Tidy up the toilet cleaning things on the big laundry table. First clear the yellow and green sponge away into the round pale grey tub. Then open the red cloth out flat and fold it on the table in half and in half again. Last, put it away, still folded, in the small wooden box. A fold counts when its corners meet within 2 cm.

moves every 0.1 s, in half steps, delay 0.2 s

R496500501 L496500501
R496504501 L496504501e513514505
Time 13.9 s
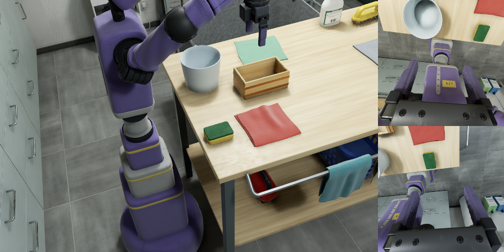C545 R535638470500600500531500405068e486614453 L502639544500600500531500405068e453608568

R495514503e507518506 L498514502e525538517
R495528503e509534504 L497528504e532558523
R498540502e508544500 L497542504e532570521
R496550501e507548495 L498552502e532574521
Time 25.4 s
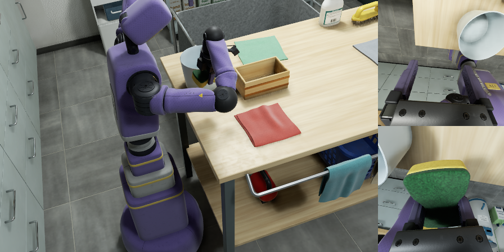C545 R499707521482598506552515416041e511686464 L486671597500600500531500405068e436650596

R491482594482488498507e462438615
R487492593491492502500e453456607
R485500593496498507500e446476603
R484502587498500508500e441500598
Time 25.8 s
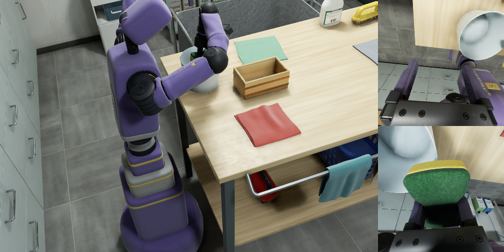C545 R498702542485598487561499420040e506669490 L486671597500600500531500405068e436650596

R486506579501500506500
R486506556501500504500
R491504523
hold
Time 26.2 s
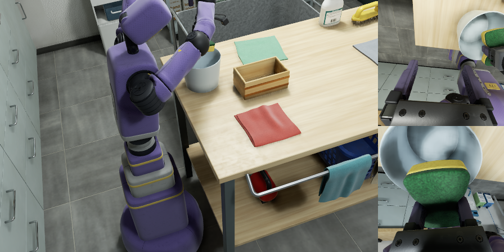C545 R495703561480597483561498421040e493667512 L486671597500600500531500405068e437650596

hold
hold
hold
hold
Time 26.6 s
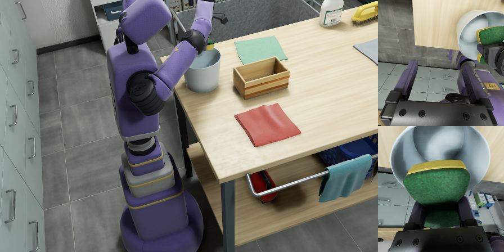C545 R495703562480597484561499421040e489668516 L486671596500600500531500405068e437650596

R493502492
hold
hold
hold
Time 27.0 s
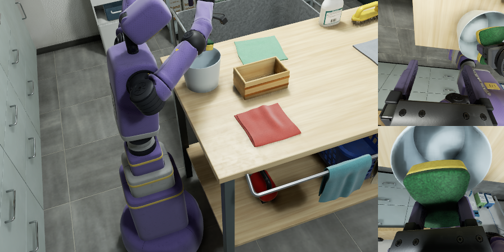C545 R494703562480597484561499421040e490668516 L486671597500600500531500405068e437650596

hold
R495538493
R492576490502498500500
R492588488
R494586491e520542492
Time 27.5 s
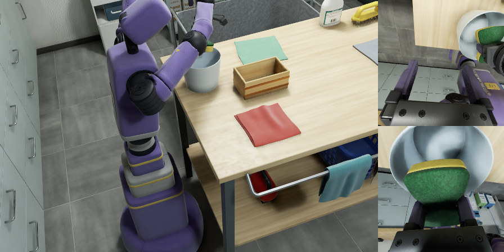C545 R494707562480597484561499421040e492670515 L486671597500600500531500405068e437650596

R493582492e511536496
R491576492
R495566493
R499552496502500500528
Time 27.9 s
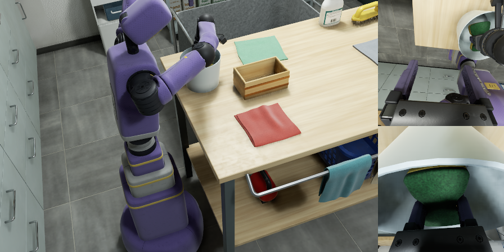C545 R493727561480597484562500421040e497678512 L486671597500600500531500405068e436650596

R499528496
hold
hold
hold
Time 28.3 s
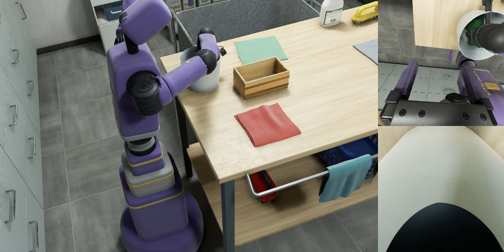C545 R492739560479597485562501421054e498685512 L486671597500600500531500405068e437650596

hold
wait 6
R498498498
R500496498
hold
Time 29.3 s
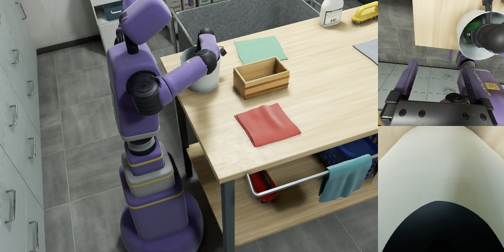C545 R492739560479597485562501421068e498685512 L486671597500600500531500405068e437650596

hold
hold
R504470501
R509438504
R507420504
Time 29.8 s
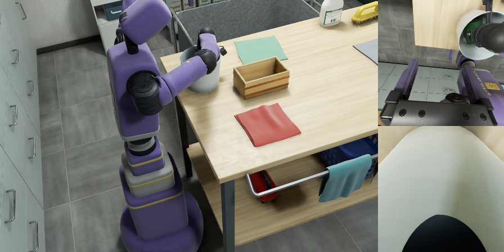C545 R493738561479597485562501421068e498685512 L486671597500600500531500405068e437650596

R504410501
R503400496
R505400487
R519420459e503456478
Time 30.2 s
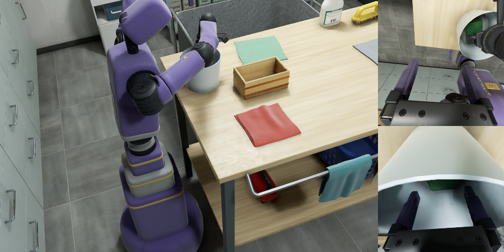C545 R495724562479597485562501421068e496677513 L486671597500600500531500405068e436650596

R533444431
R543466411
R547484403e539480422
R550502406498504498500e529486418
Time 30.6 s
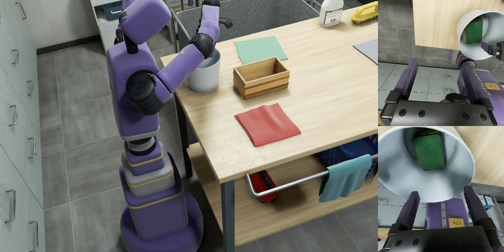C545 R499705557480597485562501421068e497667507 L486671597500600500531500405068e437650596

R553516411501508494500e527500418
R556532418504512493500
R559544424504514491500
R560550427504516489500
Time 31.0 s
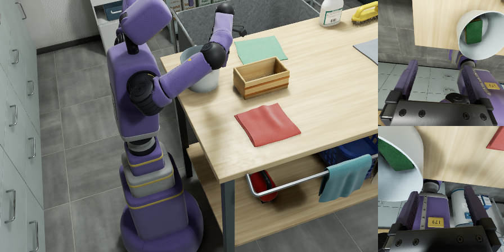C545 R512704535481597487559501419068e505664487 L486671597500600500531500405068e436650596

R560554429504516489500
R559552431504516489500
R559552431504516489500
R559554431504518489500
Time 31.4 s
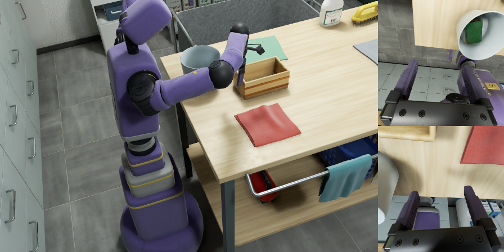C545 R525715520487599493549500413068e509670471 L486671597500600500531500405068e436650596

R560554429505518487500
R560552429507516487500
R557548434504514489500
R533530458502510492500
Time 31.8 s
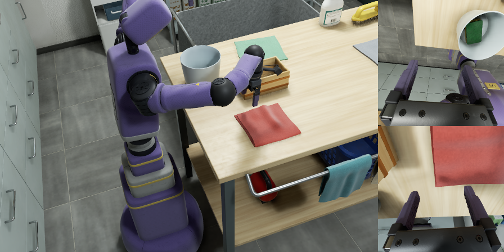C545 R539727505495600498538500407068e509677459 L486671597500600500531500405068e436650596

hold
R498500498
hold
R498504500
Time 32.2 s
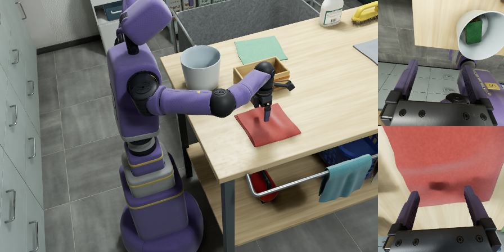C545 R547734496500600500531500405068e508681454 L486671596500600500531500405068e436650596

R496528501
R495550503
R498544502
R492526500
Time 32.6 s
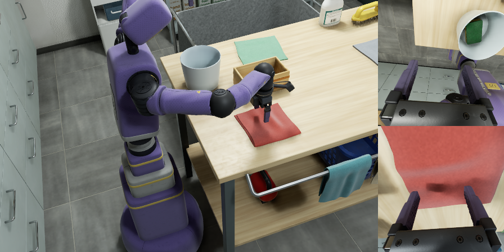C545 R547737496500600500531500405068e508683455 L486671597500600500531500405068e436650596

R469510502e497494493
R448502505e493488484
R437502507e493498482
R435502509
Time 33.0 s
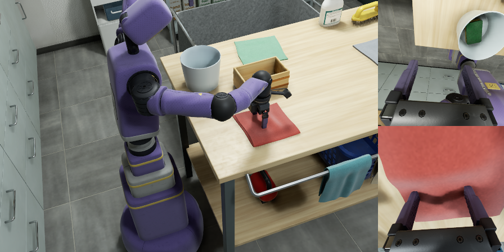C545 R546743497500600500531500405068e508684454 L486671597500600500531500405068e436650596

R435502507
R435502507
R435502507
R436502511
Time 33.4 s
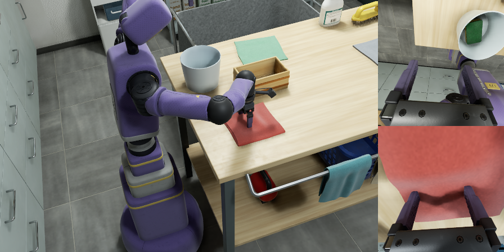C545 R531743499501600500531500405068e506684449 L486671597500600500531500405068e436650596

R441502518
R448502526
R460502537
R470502545e518494549
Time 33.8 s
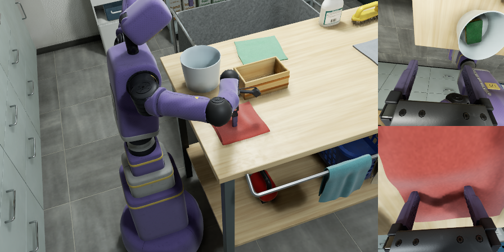C545 R518743502501600500531500405068e506683448 L486671596500600500531500405068e436650596

R477502550
R482498547
R488488530
R495476515500500500497
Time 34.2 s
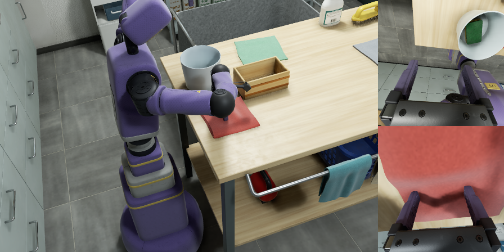C545 R512743511500600500531500405068e509682457 L486671596500600500531500405068e437650596

R498472520493500496500
R497474534485500495500
R498480551481500494500
R497484554479500494500
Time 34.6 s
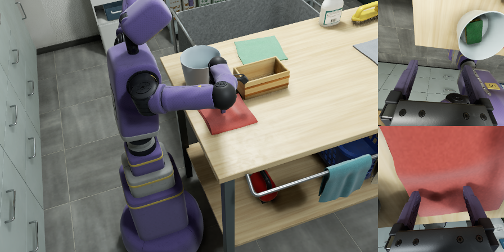C545 R511739517501600497531497405065e510680463 L486671597500600500531500405068e436650596

R497490534487500495500
hold
hold
hold
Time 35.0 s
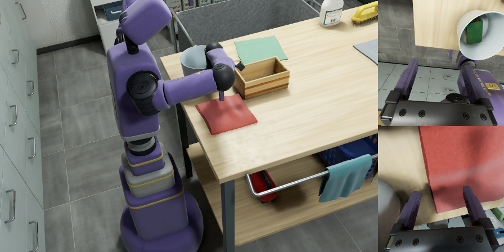C545 R510736527505598483530483406065e510677480 L486671597500600500531500405068e436650596

R500516492
R501532486500502498500
R500530488
R500518490500500500500
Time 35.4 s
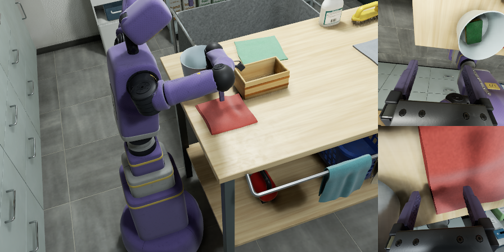C545 R510736527505599484530483406065e511678479 L486671596500600500531500405068e436650596

R501508486
R502502480
R504500478
R504496480500500500488
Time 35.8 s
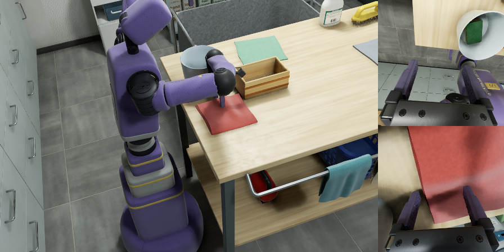C545 R511742524506598483530483406065e511681478 L486671597500600500531500405068e436650596

R503486486
R499478494500500500474
R496474497e497484504
R498474498500500500480e497484504
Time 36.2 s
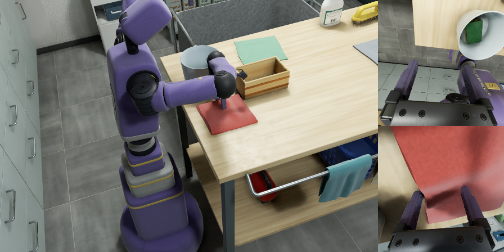C545 R512741521506598484530483406053e511680474 L486671597500600500531500405068e436650596

R498486502e498492508
R497496505500500500475
R494500507
R494502507
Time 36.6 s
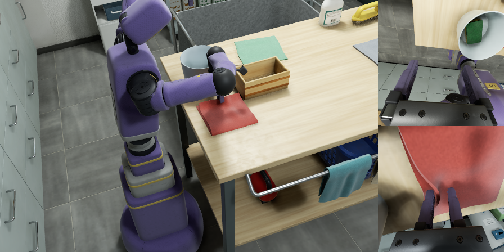C545 R512736521506598484530483406020e511677474 L486671597500600500531500405068e436650596

hold
hold
hold
hold
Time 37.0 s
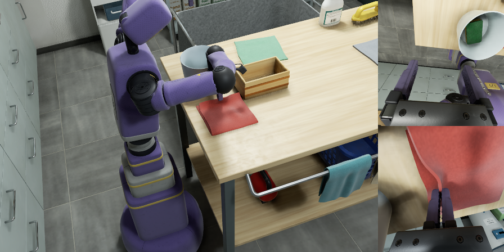C545 R511737523505598483530482406003e511677476 L486671597500600500531500405068e436650596

hold
R503466484504500501500
R508434469508500502500
R511426457510500502500
R512430451509502504500
R515438446513502505500
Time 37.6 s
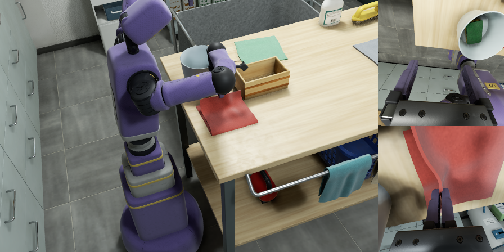C545 R513730520505599486530486406003e510674470 L486671597500600500531500405068e436650596

R517446440517500506500
R518456434519500506500
R521464429519500506500
R522472425519500506500
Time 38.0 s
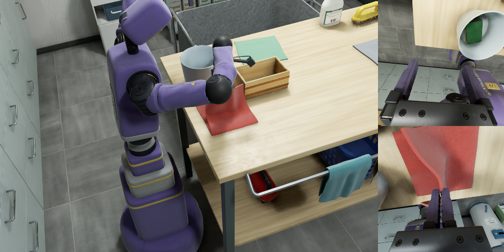C545 R516716509501600497530497405003e506671454 L486671597500600500531500405068e436650596

R522480423519500506500
R520492422519500506500
R522504423521500506500
R522514423521500506500
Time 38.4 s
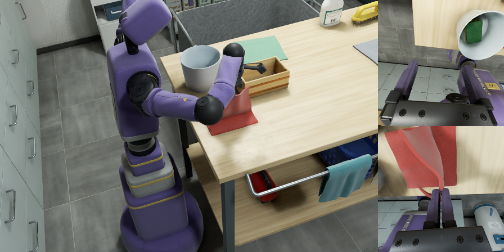C545 R521710493496599512530513405003e498675438 L486671596500600500531500405068e436650596

R522522425519500506500
R519528428519500506500
R519532430519502506500
R517538436518502504500
